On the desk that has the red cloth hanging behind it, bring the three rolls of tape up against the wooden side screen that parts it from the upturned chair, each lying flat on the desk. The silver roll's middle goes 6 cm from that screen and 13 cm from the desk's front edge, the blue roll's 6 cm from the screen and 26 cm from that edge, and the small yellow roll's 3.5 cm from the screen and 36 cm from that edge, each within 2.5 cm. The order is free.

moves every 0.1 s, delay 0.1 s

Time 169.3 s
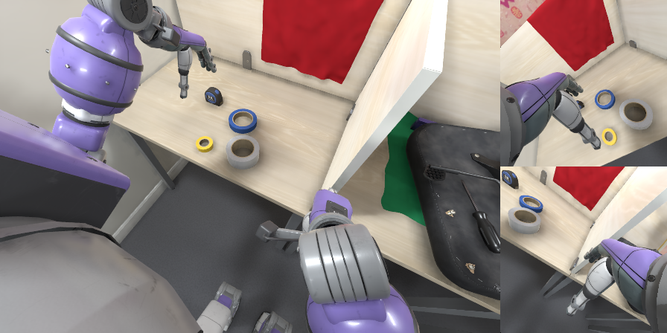C558 R530606282500600500548500588096t515488623i521606624m504606625r487607622e549605210 L466580364500600500452500412096t515512623i521394624m504394625r487393622e418579299

hold
R500503500e496503498 L500503500
R499508500e484509494 L500509500499500500500e495504501
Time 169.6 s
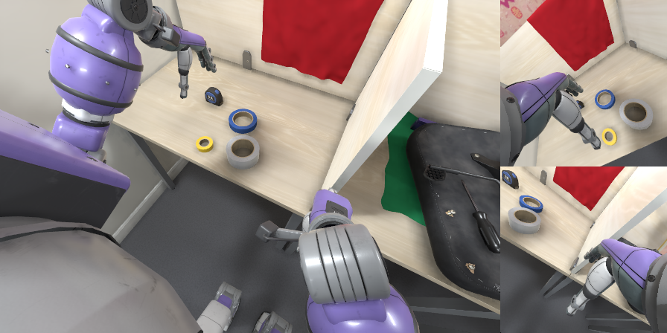C558 R530606282500600500548500588096t515488623i521606624m504606625r487607622e549605210 L466580364500600500452500412096t515512623i521394624m504394625r487393622e418579299

R498517499499500501500e460516486 L500517500e492509502
R497528497496500502500e459522484 L499522499499500501500e491516503
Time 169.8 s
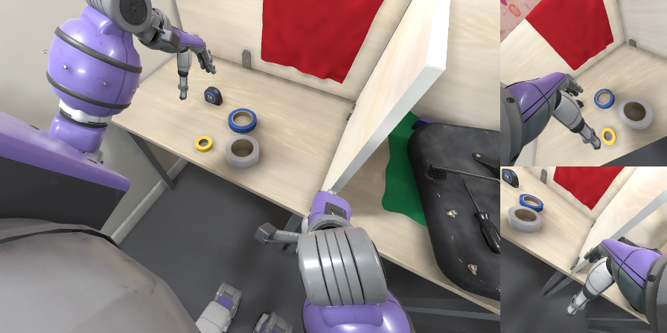C558 R529607281500600499548501588096t515488623i521606624m504606625r487607622e545605208 L466581363500600499452499412096t515512623i521394624m504394625r487393622e416578298

R497538494495500502500e477523486 L499526499e492520502
R497544492494500502500e494523486 L501527500e491521500
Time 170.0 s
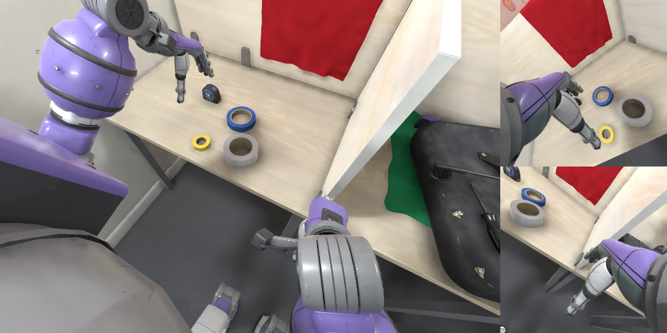C558 R528608279498600497548504588096t515488623i521606624m504606625r487607622e535605202 L465581361499600498452498412096t515512623i521394624m504394625r487393622e414578297

R497540493495500502500e498522489 L501525501e492520500
R496533494496500502500e497521493 L500521500e494519501
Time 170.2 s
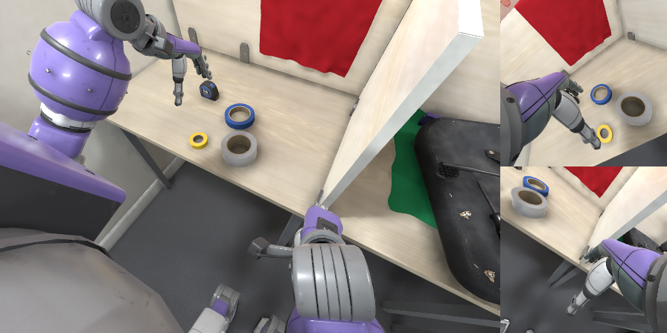C558 R526612275497600493548508588096t515488623i521606624m504606625r487607622e533605197 L464582359499600498452498412096t515512623i521394624m504394625r487393622e411576295

R497526496497500502500e497520497 L499517500e495517502
R498526495497500502500e498520496 L500519500e495517501
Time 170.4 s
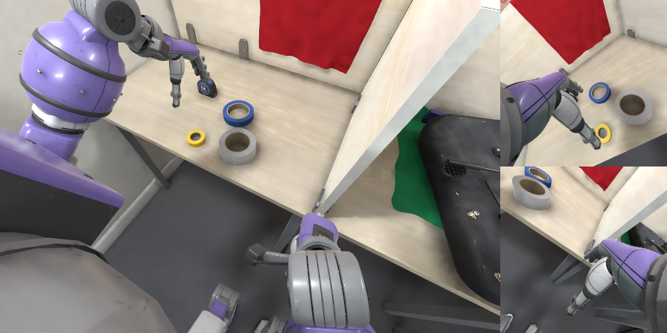C558 R524614272495599490547511587096t515488623i521606624m504606625r487607622e531604194 L463581357499600499452498412096t515512623i521394624m504394625r487393622e409575293

R498528495497500502500e498520496 L500521500e495518501
R497527495497500501500e498520496 L500520500e495518501
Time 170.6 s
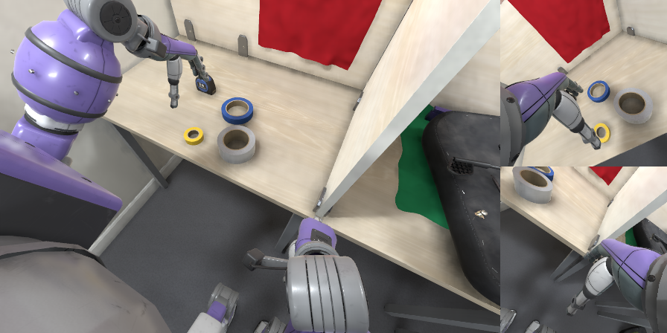C558 R523615269493599487547515587096t515488623i521606624m504606625r487607622e530602192 L462581356499600499452498412096t515512623i521394624m504394625r487393622e407573292

R497525496498500501500e498520497 L500519500e496517501
R498523496498500501500e498519498 L500518501501500499500e496517501
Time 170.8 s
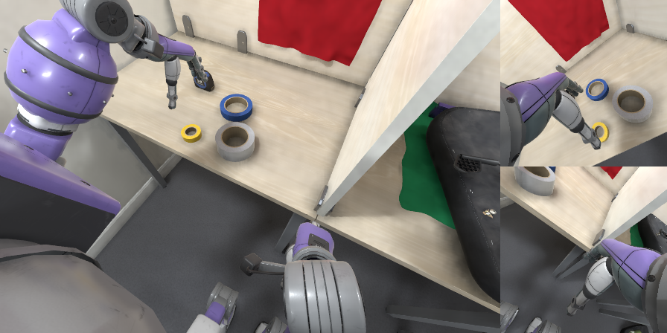C558 R522616267493599485547517587096t515488623i521606624m504606625r487607622e529602190 L461580355499600499452498412096t515512623i521394624m504394625r487393622e405572291

R498524496498500502500e498519497 L500520501e495517500
R498525496498500501500e498520498 L500521500e495516500
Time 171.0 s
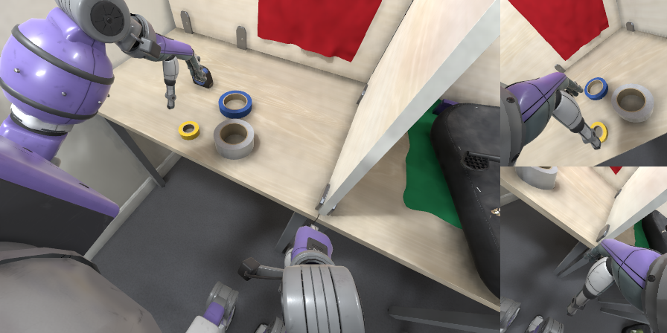C558 R521616265492598484547518586096t515488623i521606624m504606625r487607622e528601188 L461579354500600499452499412096t515512623i521394624m504394625r487393622e404571291

R498524497498500501500e498520498 L500521500e495516500
R498524497498500501500e498519498 L500521500e494515500
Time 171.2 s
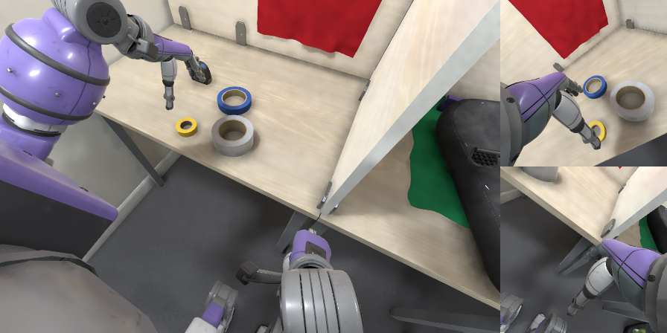C558 R520617263491598482547520586096t515488623i521606624m504606625r487607622e527601187 L460579353500600499452499412096t515512623i521394624m504394625r487393622e402570290

R499521497498500501500e498519500 L500518500e494513501
R499516498e498518502 L500513500e494509503
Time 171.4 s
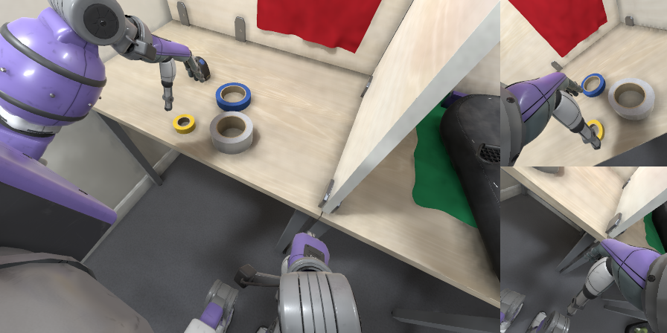C558 R519617262490598481546522586096t515488623i521606624m504606625r487607622e526600186 L460579352500600499452499412096t515512623i521394624m504394625r487393622e401569289

R499508499499500501500e498511503 Le494502502
L500501500501500500500
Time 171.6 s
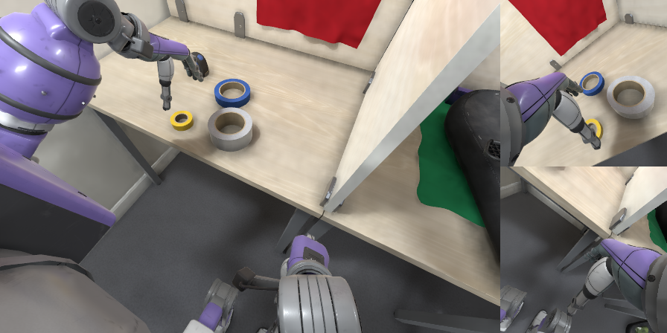C558 R518616261490597480546522586096t515488623i521606624m504606625r487607622e525600185 L459578351500600499452499412096t515512623i521394624m504394625r487393622e399567289

hold
hold
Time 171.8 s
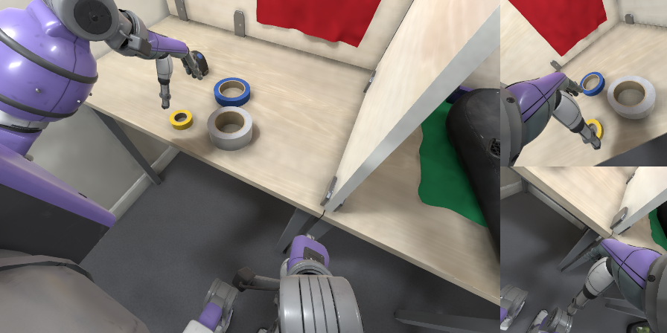C558 R518616261489597480546523586096t515488623i521606624m504606625r487607622e525601186 L459577351500600500452500412096t515512623i521394624m504394625r487393622e398566289

hold
L496507502498503496500t500497501i500503501m500504500r500504500
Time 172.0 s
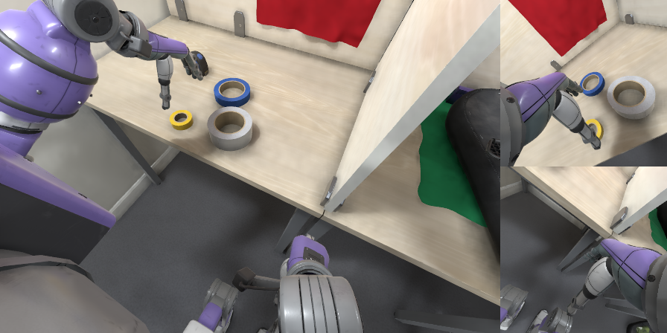C558 R518616261489597480546523586096t515488623i521606624m504606625r487607622e525601186 L459577351500600500452500412096t515512623i521394624m504394625r487393622e398567289

L491513504496506493500t500491501i500509501m500509500r500510500
R500500500 L487519506494508490500t500496501i500503501m500501500r500506500
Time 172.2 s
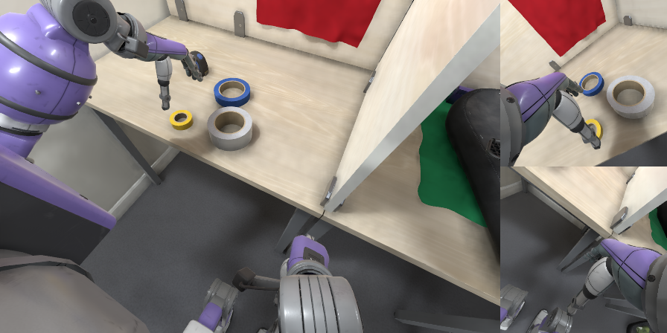C558 R518616261489597480546523586096t515488623i521606624m504606625r487607622e525601186 L459578352502600499451500413096t515512623i521395624m504395625r487394622e398567288

L485521508494509488500t500483503i500509502m500505500r500506500
L485522508494510487500t500497500i500503500m500504500
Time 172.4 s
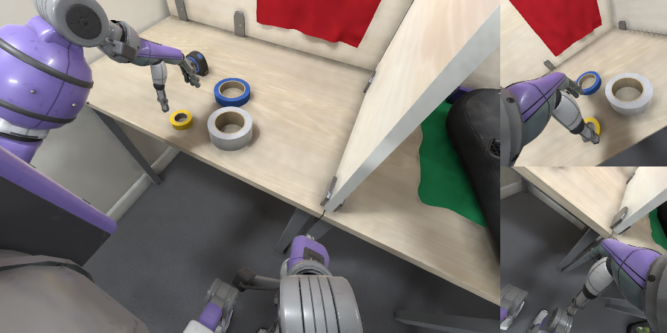C558 R518616261489597480546523586096t515488623i521606624m504606625r487607622e525601186 L456583353511599494445501417092t515506625i521400626m504399625r487401622e398570285

L487520507495509488500t500498499r500503500
L491516505496506491500m500503500
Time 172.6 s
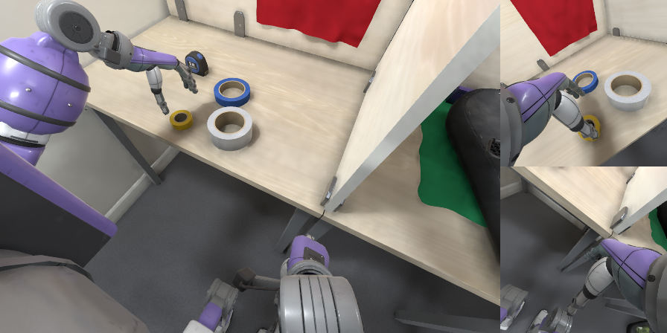C558 R518616261489597480546523586096t515488623i521606624m504606625r487607622e525601186 L453587354519597489439503421080t515499626i521405626m504403625r488403622e399573282

L494512503498504495500t500495500i500502500m500503500
L496507501499502498500t501479501i500511501m500508500
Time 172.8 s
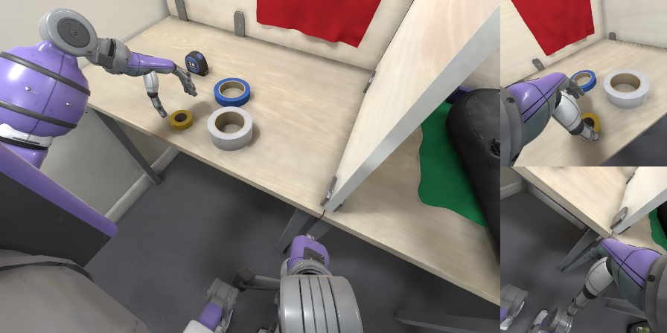C558 R518616261489597480546523586096t515488623i521606624m504606625r487607622e525601186 L452590355525596485436505423082t515501624i521404626m504404625r488404622e400574281

Lt500501500i500501500m500501500
L500500500i500497499m500498500
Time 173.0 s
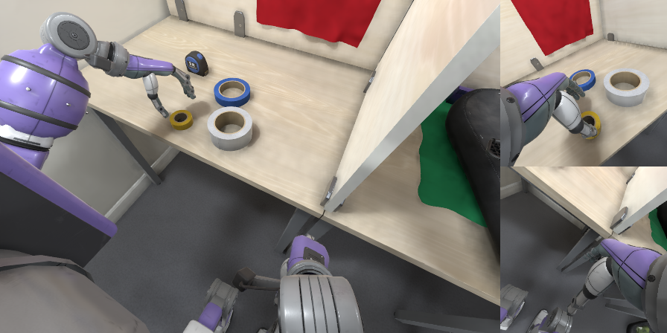C558 R518616261489597480546523586096t515488623i521606624m504606625r487607622e525601186 L451591355526595484435505424065t516489626i521411627m504409625r488404622e400575281

hold
L500502500
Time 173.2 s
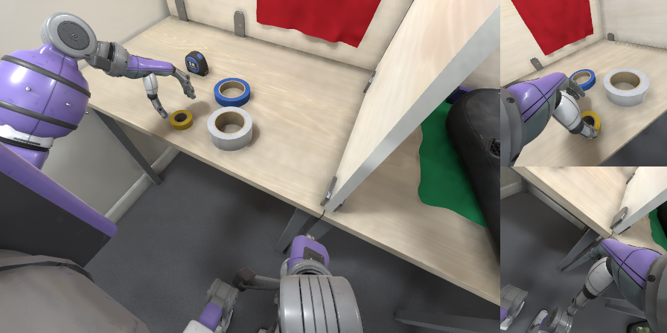C558 R518616261489597480546523586096t515488623i521606624m504606625r487607622e525601186 L451591355525595484435505424077t515498625i521406626m504406625r488404622e400575281

L498511500
L497521500
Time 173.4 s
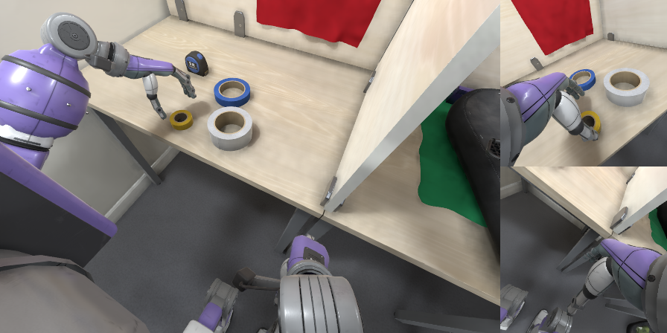C558 R518616261489597480546523586096t515488623i521606624m504606625r487607622e525601186 L451592355525595484435505424080t515501624i521405625m504405625r488404622e400575281

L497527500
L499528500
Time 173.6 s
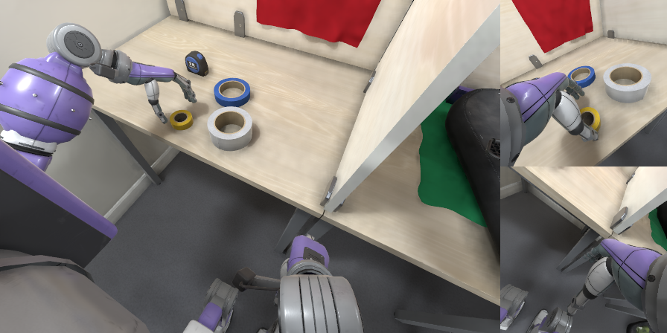C558 R518616261489597480546523586096t515488623i521606624m504606625r487607622e525601186 L451595355525595484435505424081t515501624i521405625m504405625r488404622e400576280

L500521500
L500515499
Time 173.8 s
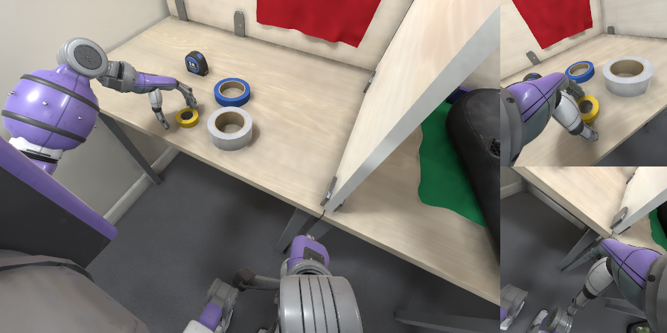C558 R518616261489597480546523586096t515488623i521606624m504606625r487607622e525601186 L450602355525595484435505424081t515501624i521405625m504405625r488404622e401578278

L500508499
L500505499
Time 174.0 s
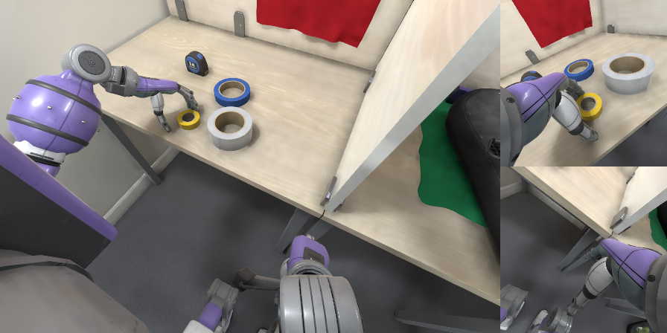C558 R518616261489597480546523586096t515488623i521606624m504606625r487607622e525601186 L450604355526595485435505424082t515501624i521403625m504405625r488404622e402579278

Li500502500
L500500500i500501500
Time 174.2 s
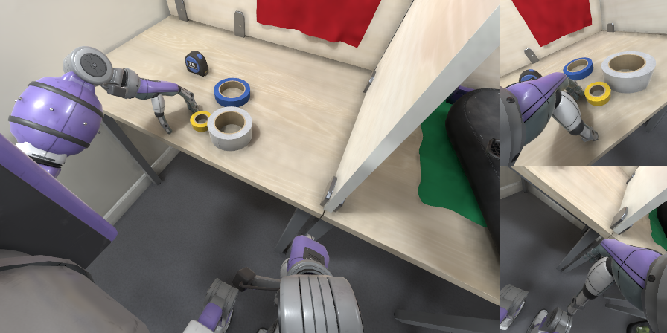C558 R518616261489597480546523586096t515488623i521606624m504606625r487607622e525601186 L450605355525595484435505424081t515501624i521405625m504405625r488404622e402579277

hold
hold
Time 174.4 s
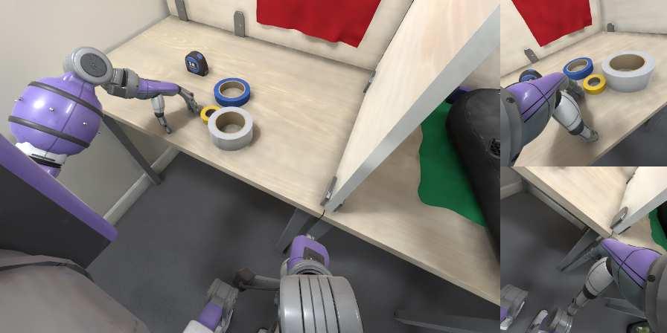C558 R518616261489597480546523586096t515488623i521606624m504606625r487607622e525601186 L450605355525595484435505424081t515501624i521406625m504405625r488404622e402579277

L500490500
L502479500500499500500
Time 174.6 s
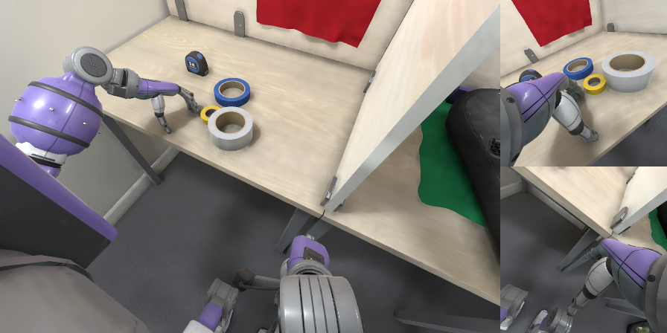C558 R518616261489597480546523586096t515488623i521606624m504606625r487607622e525601186 L450605355525595484435505424081t515501624i521406625m504405625r488404622e402579277

L512470502500494500500
L525469505500490500500
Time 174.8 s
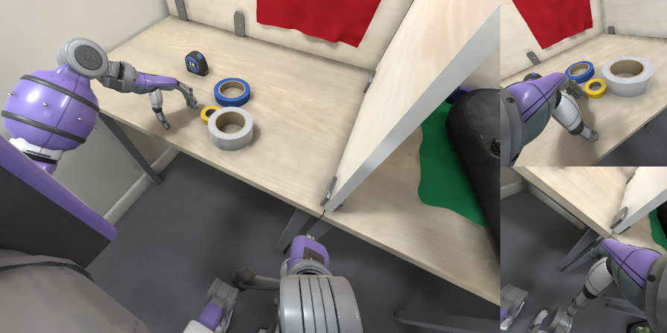C558 R518616261489597480546523586096t515488623i521606624m504606625r487607622e525601186 L451599355525595485436505423081t515501624i521406625m504405625r488404622e401578278

L537477506500487500500
L541487506500487500500e516505515
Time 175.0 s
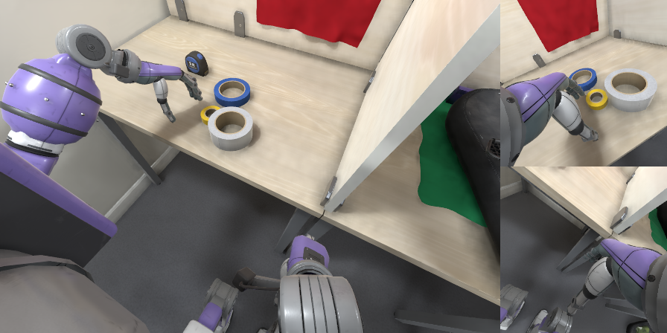C558 R518616261489597480546523586096t515488623i521606624m504606625r487607622e525601186 L457593356526596487443505418081t515501624i521406625m504405625r488404622e402577281

L536494505500490499500
L527498504500494499500
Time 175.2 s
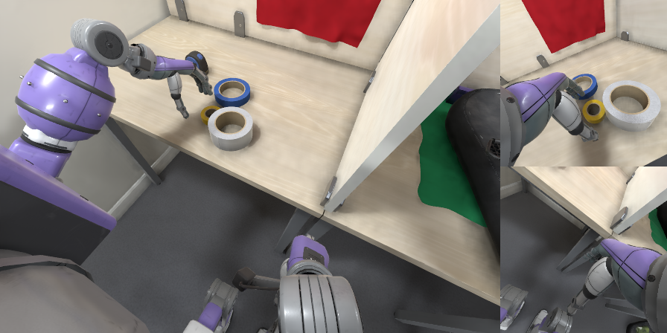C558 R518616261489597480546523586096t515488623i521606624m504606625r487607622e525601186 L466591358527596489450504413081t515501624i521406625m504405625r488404622e404578284

L514500502
hold
